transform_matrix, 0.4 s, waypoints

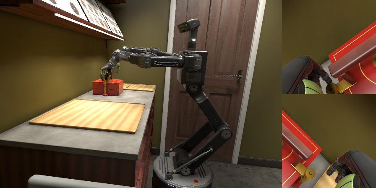R 667 -217 1032, 0 0 -100, 98 19 0, 22, tips 15 21 124, 16 73 125, 6 43 74, -10 40 66, -21 39 59. L 674 60 993, 0 0 -100, -100 -3 0, 11, tips 15 -29 125, 15 -66 125, 6 -44 67, -10 -42 61, -22 -41 55. Base. Camera 289 1425 1196, 7 -97 -22, -100 -8 4
right matrix: -0.187 0.982 -0.002 0.667 0.982 0.187 0.001 -0.217 0.001 -0.002 -1.000 1.032; gripper: 0.022; thumb: 0.015 0.021 0.124; index: 0.016 0.073 0.125; middle: 0.006 0.043 0.074; ring: -0.010 0.040 0.066; little: -0.021 0.039 0.059
left matrix: 0.035 -0.999 0.002 0.674 -0.999 -0.035 0.001 0.060 -0.001 -0.002 -1.000 0.993; gripper: 0.011; thumb: 0.015 -0.029 0.125; index: 0.015 -0.066 0.125; middle: 0.006 -0.044 0.067; ring: -0.010 -0.042 0.061; little: -0.022 -0.041 0.055
base: 0.000 0.000 0.000

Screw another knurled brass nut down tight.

right matrix: -0.186 0.982 -0.002 0.667 0.982 0.186 0.000 -0.217 0.000 -0.002 -1.000 1.032; middle: 0.006 0.043 0.075; ring: -0.010 0.041 0.065
left matrix: 0.036 -0.999 0.002 0.675 -0.999 -0.036 0.001 0.060 -0.001 -0.002 -1.000 0.993; gripper: 0.018; thumb: 0.015 -0.024 0.125; index: 0.015 -0.071 0.125; middle: 0.006 -0.044 0.072; ring: -0.010 -0.042 0.065; little: -0.022 -0.041 0.058
base: 0.000 0.000 -0.001
